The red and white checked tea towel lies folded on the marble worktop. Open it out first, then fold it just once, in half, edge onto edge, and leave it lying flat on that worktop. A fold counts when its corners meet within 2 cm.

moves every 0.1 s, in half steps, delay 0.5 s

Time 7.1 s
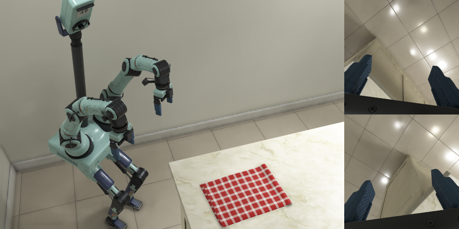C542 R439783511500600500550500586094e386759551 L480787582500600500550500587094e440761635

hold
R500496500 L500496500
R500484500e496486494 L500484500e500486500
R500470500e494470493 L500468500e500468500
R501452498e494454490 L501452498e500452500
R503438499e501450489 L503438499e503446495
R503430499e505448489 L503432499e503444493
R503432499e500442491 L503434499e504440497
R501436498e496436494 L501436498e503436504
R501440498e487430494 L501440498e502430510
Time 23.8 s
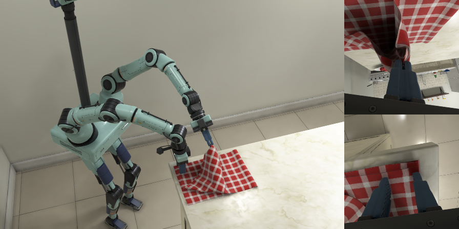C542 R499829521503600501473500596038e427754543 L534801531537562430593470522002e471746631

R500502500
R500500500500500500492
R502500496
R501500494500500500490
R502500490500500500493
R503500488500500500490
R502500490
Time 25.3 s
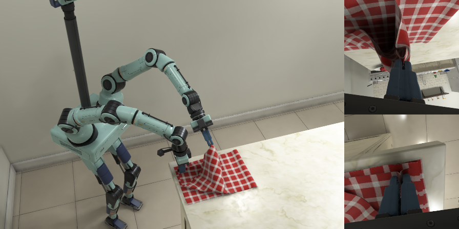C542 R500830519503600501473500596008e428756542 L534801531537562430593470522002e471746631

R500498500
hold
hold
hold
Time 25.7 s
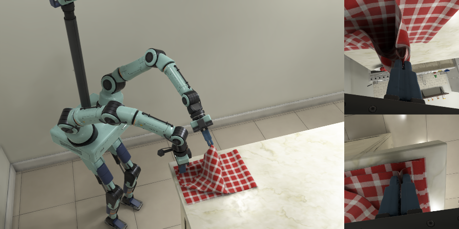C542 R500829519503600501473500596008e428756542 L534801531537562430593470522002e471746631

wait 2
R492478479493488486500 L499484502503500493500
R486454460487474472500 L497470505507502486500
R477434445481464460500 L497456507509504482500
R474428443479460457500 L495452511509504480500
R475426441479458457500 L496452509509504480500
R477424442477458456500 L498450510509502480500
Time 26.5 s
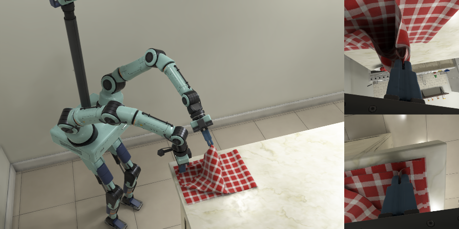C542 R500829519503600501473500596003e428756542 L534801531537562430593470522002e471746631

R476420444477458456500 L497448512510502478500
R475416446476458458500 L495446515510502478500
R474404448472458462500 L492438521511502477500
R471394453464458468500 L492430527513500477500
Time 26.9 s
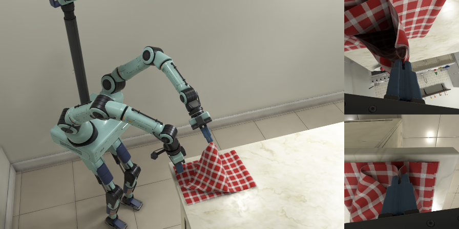C542 R497821511522597495459514590003e416744539 L533795532541561432590461519002e467742631

R470380461458460478500 L488416534517498475500
R470370470451464488500 L484406543517496473500
R471362477446468497500 L480398550519494474500
R472358484443472499500 L480394557519494474500
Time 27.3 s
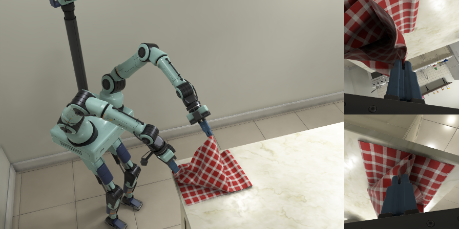C542 R493808502547588491445537575003e399734534 L533787534547559435585450516002e462737632

R473358487441474503500 L479394559518492475500
R472358489440476505500 L479392559518492475500
R473356487442476506500 L478392560519490474500
R474354490442476506500 L478390560521490475500
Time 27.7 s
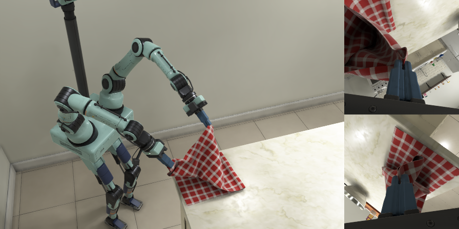C542 R488790495562577485438560551003e385728534 L531774539555557440577437511002e455730634

R474354490442476506500 L478390560521492475500
R474354490440476505500 L479390559519492474500
R474352490440476505500 L478388556518492475500
R473350492440478505500 L477386553517492475500
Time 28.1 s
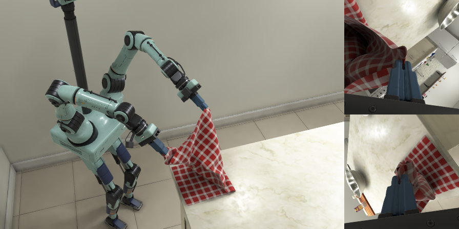C542 R484766493564571471431570519003e377723539 L528757548566554448567426507002e446724640

R473346492438484504500 L478376547515494474500
R474342494437490503500 L478368541511496472500
R474338494437496503500 L478356532506498469500
R471334495437502503500 L480348524503500470500
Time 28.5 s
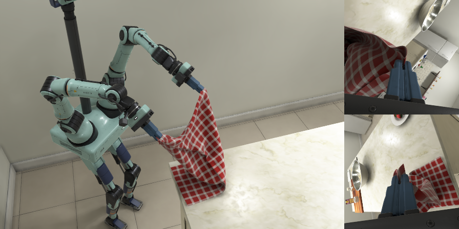C542 R479743491567561458429569485003e371721542 L524739558575550457555417501002e440721646

R471334495437506503500 L481344517499500469500
R471334495436508500500 L481342513499502469500
R471332495436510500500 L481342513498502468500
R472340498438510499500 L481350513499502471500
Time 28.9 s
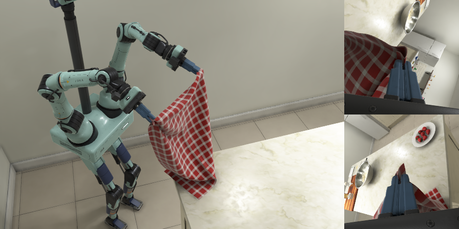C542 R475718490571546446430556456003e369720544 L520719566584541464542410495002e437719649

R480386499455508501500 L487392509499500479500
R489438499 L495442506
hold
L500494500499500497500
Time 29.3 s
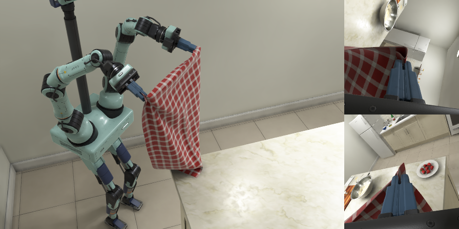C542 R471691489569526432428536440003e372720546 L517694569589527464527404494002e435719647

hold
hold
hold
hold
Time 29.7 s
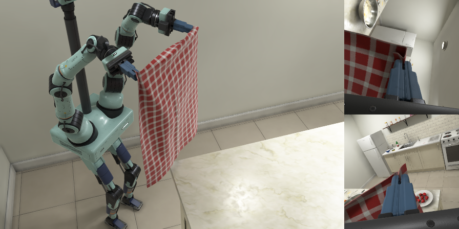C542 R467670489566507425425518436003e378720547 L514675571591516463515401494002e435719638

hold
hold
hold
hold
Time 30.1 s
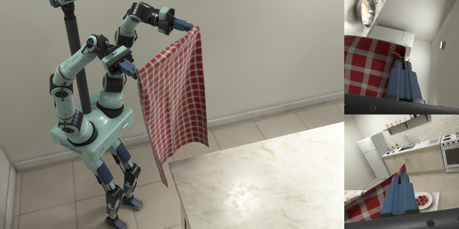C542 R467669489566506425425517436003e378720547 L514674571592514463513401495002e435719638

hold
hold
hold
hold
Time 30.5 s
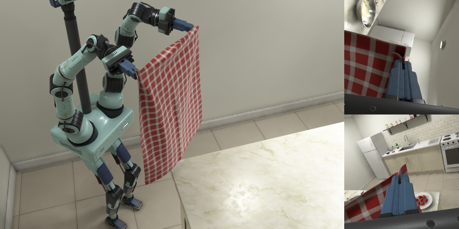C542 R467669489566506425425517436003e378720547 L514674571592515462514401495002e435719638

hold
hold
hold
hold
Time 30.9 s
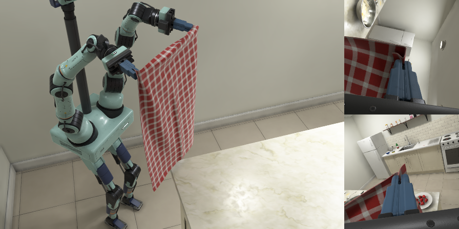C542 R467669489566506425425517436003e378720547 L514674571592515462514401495002e435719638

hold
hold
hold
hold
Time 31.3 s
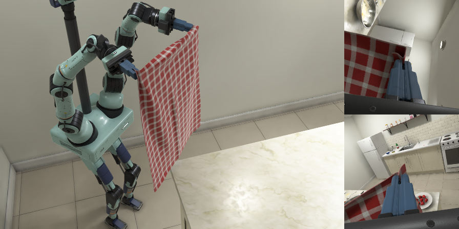C542 R467669489566506425425517436003e378720547 L514674571592515462514401495002e435719638

hold
hold
hold
hold
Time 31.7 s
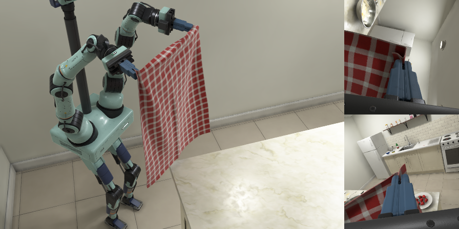C542 R467669489566506425425517436003e378720547 L514674571592515462514401495002e435719638

hold
hold
hold
hold
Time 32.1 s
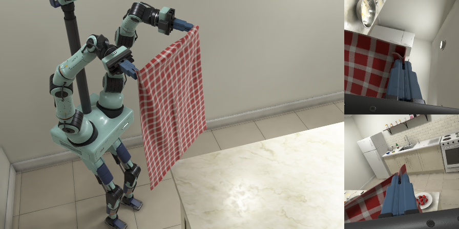C542 R467669489566506425425517436003e378720547 L514674571592515462514401495002e435719638

hold
hold
hold
hold
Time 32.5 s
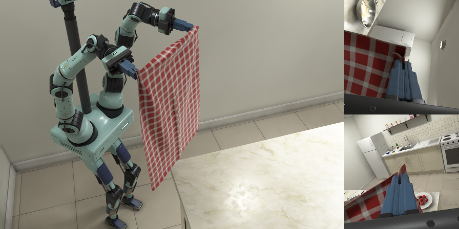C542 R467669489566506425425517436003e378720547 L514674571592515462514401495002e435719638

hold
hold
hold
hold
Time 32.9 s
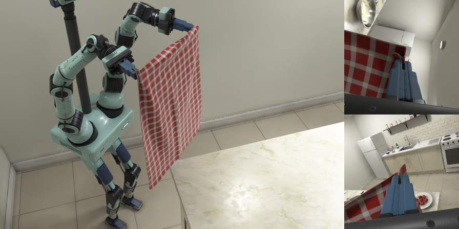C542 R467669489566506425425517436003e378720547 L514674571592515462514401495002e435719638

hold
hold
hold
hold
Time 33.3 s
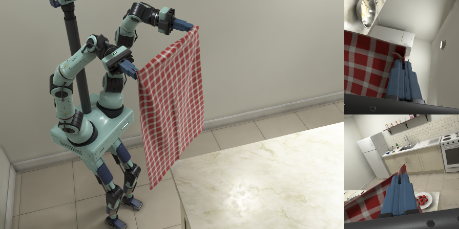C542 R467669489566506425425517436003e378720547 L514674571592515462514401495002e435719638

hold
hold
hold
hold
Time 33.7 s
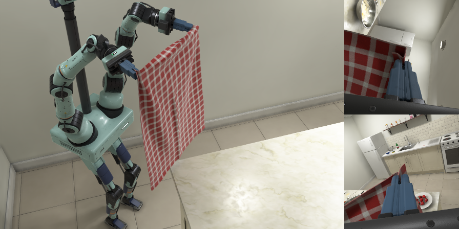C542 R467669489566506425425517436003e378720547 L514674571592515462514401495002e435719638

hold
hold
hold
hold
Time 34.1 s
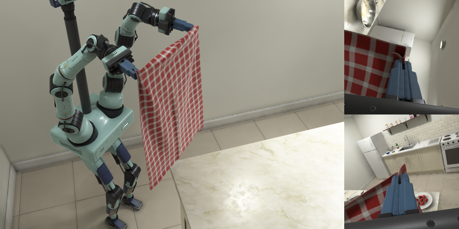C542 R467669489566506425425517436003e378720547 L514674571592515462514401495002e435719638

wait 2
R501496498498500499500 L502500501
R502492496497500496500 L504500500499500497500
R504490495495500496500 L507500499
R504490495495500496500 L507500499
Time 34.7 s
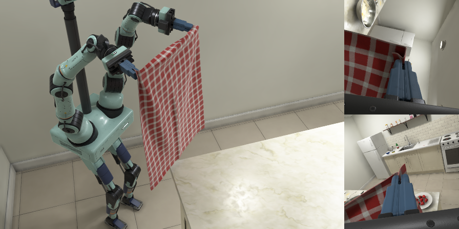C542 R467669489566506425425517436003e378720547 L514674571592515462514401495002e435719638

R504490495495500496500 L507500499499498497500
R504490495495500496500 L507500499
R503490493495500496500
R505490494495500496500 L507500499499500497500
R503488493495500496500
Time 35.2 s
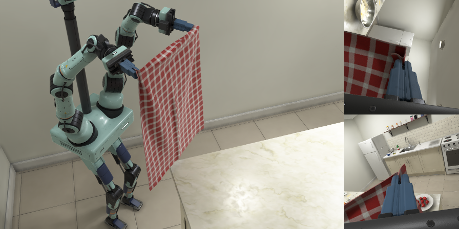C542 R467668488566504425426518436003e379720547 L515674571592513462513401495002e435719639

R504490495495500496500 L506500501
R503490495495502496500 L508498502499498497500
R503490495495502497500
R503492495495502497500 L506500501
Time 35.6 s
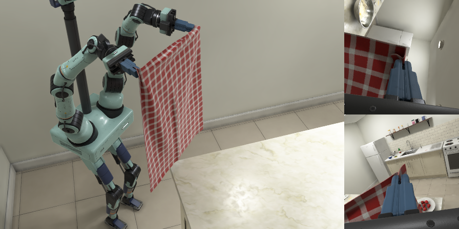C542 R468666488566500425426518435003e379720547 L516674570592513463512401496002e436719639

hold
hold
R496498498
hold
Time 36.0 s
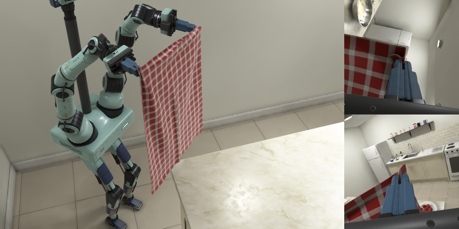C542 R469665487566497425427518434003e380720546 L517674570592511462511401496002e436719639

hold
hold
hold
hold
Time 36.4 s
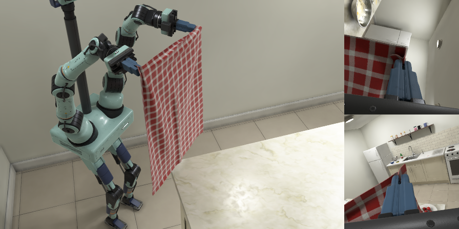C542 R469664487566495425427517434003e380720546 L517674570592511462510401496002e436720639

hold
hold
hold
hold
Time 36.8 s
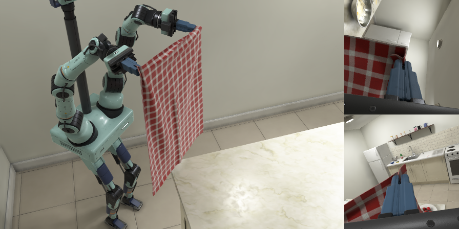C542 R469664487566495425427517434003e380720546 L517674569592511462510401496002e436720639

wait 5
R526538477506500505500 L529536485504500506500
R554576457511500510500 L558574466506500512500
R579606440513500510500 L584606449507498514500
R589614434 L596616442506498512500
R593612436 L598612443
R594610438500502500500 L599608445500498500500
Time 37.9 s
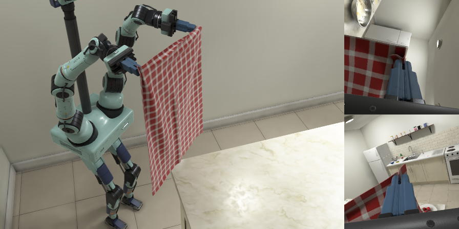C542 R469664487566495425427517434003e380720546 L517674569592511462510401496002e436720639

R596606437497502496500 L600606448500498496500
R600606439494502495500 L603608447499498493500
R600608439491502491500 L601610446497498492500
R596608442489502490500 L600610448496498489500
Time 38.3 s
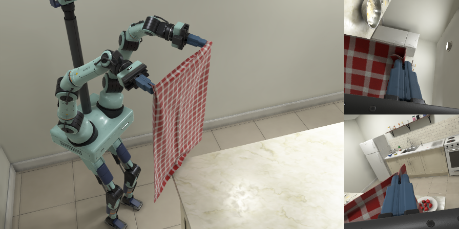C542 R482680478567502426426517435003e385723544 L529690561591518462517402493002e441722634

R591610444487502490500 L595612450494498484500
R586614446486500487500 L591614453493500481500
R581620450485500486500 L586620454492500480500
R575626454485500489500 L582626457493500481500e541572442
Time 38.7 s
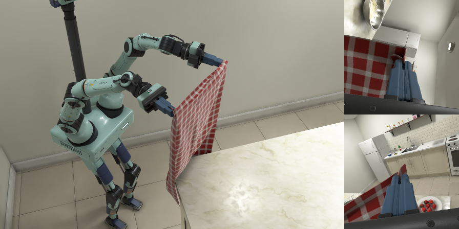C542 R497697469566500425426517435003e394728540 L545707552591516462515401494002e448727628

R568632459 L574634462494498484500
R559640464499502497500 L565640467496498489500
R549648468505502503500 L553646472
R537652473513502510500 L543648479500500500500
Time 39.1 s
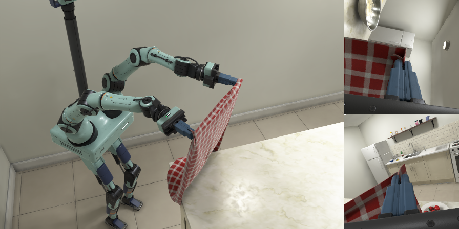C542 R512715460566490425427517434003e407737537 L560724543592507462507400497002e454735619

R518646484524500520500 L528638489505500513500
R498632495533502529500 L512624499511498528500
R480608506541502535500 L492598512516498541500
R464588516542502538500 L478578518520498547500
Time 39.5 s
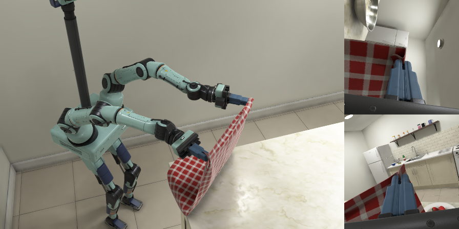C542 R524736454566485426428517433003e418750533 L572746536593499462499400501002e461747610

R453578524542500538500 L465566528522498552500
R443576531538500536500 L454566531523500558500
R434580535532500531500 L443570535526502561500
R429580537527500526500 L435572538528504562500
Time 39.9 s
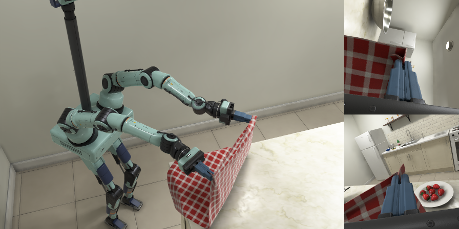C542 R527759452566502425426517435003e422757532 L576767534592507462507400497002e465757606

R424582539523502522500 L430574540528504562500
R422580538520502518500e444456496 L429572542526504561500
R439562531515502514500 L444556533520502547500
R461538517
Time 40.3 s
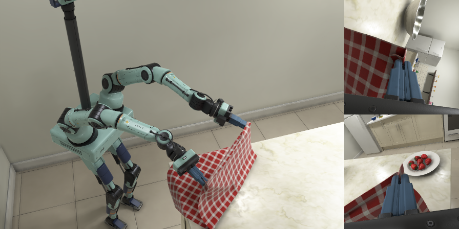C542 R520772456563531429423517439003e417751531 L570778538586537465535407487002e466754610

L485514508
L496506505502500505500
hold
hold
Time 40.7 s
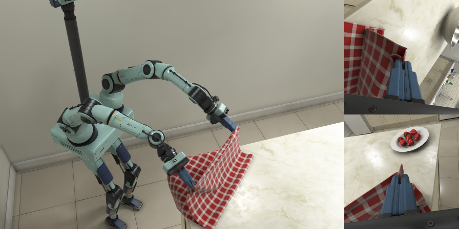C542 R509785462559547434421515440003e408742530 L559790544568568471562426473002e468752615

hold
hold
hold
hold
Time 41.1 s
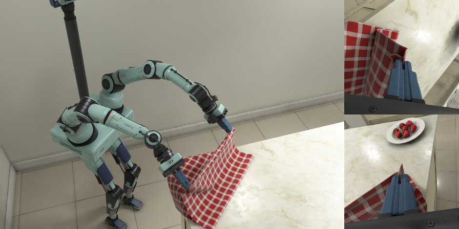C542 R506788464558550435421515441003e405740530 L556792545561574473568433471002e469753616

hold
R521458488492502494500 L521464492493498481500
R542414476486502487500 L542426482487498463500
R560376467478502481500 L554392475481496447500
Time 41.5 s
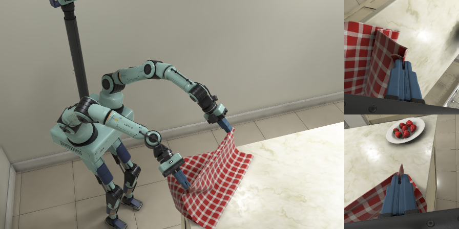C542 R506788464558550436421515441003e405740530 L556792545561574473568433471002e469753616

R561362465475502477500 L557378474477496442500
R556352467469502472500 L551366478476496440500e481480493
R545344470463502467500 L542358482477498441500
R533340478456502461500 L528356489477498445500
R518344486454502458500 L515356496480498449500
R504342495452500457500 L504354502482498454500
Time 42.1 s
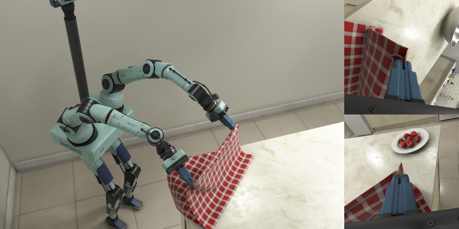C542 R511778461560543433421516440003e408742530 L561784543572563469558422475002e468751616

R495342502452500457500 L494350508485498457500
R482338509456500461500 L482346516486498464500
R470340517464502468500 L470344521488498470500
R456344523474502476500 L460348528491498478500
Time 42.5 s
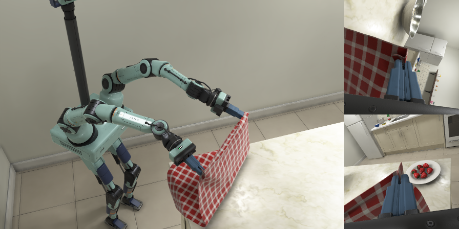C542 R519754457565520427424517437003e414745532 L568762539587532464530405488002e465748614

R447352528482502482500 L451354532494498484500
R442366528 L448370535496498489500
R442382528495500496500 L446386534
R442394528502500501500 L446398534497500496500
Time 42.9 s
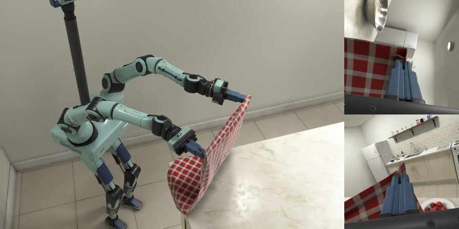C542 R520729457566485426428517433003e415745535 L567738540592507462506400497002e460743614

R444406529 L449406533497500496500
R457434520504500502500 L463432527
R475464510
hold
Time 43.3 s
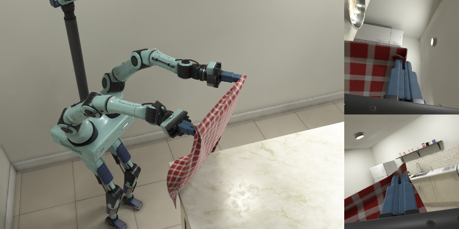C542 R512705461563469429430516431003e411739537 L560715544592496462496400501002e455737618

R497496496
R497496496500502500500
hold
R496498498
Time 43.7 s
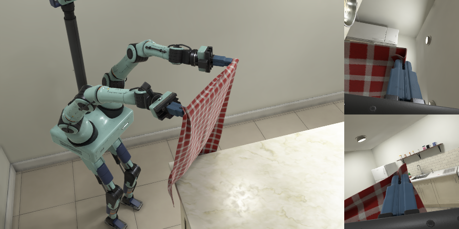C542 R504689466563470429430517431003e404733541 L552699549592493462494400503002e451731622

hold
hold
hold
hold
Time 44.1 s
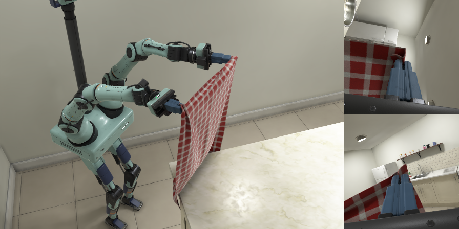C542 R503688466564471429430517430003e404732541 L551698549592493461494400503002e450731623

hold
hold
hold
hold
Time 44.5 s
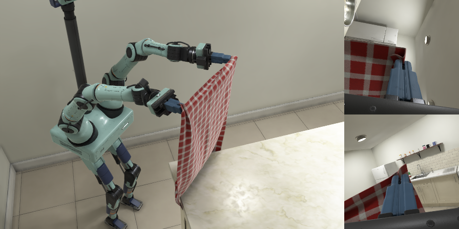C542 R503688466564471429430517431003e404732541 L551698549592493462494400503002e450731623

hold
hold
hold
hold
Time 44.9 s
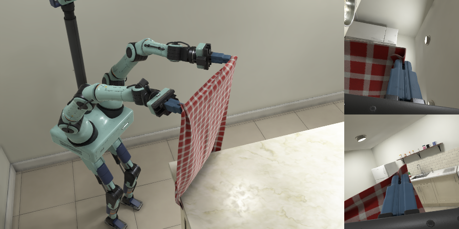C542 R503688467564471429430517431003e404732541 L551698549592493462494400503002e450731623

hold
hold
hold
hold
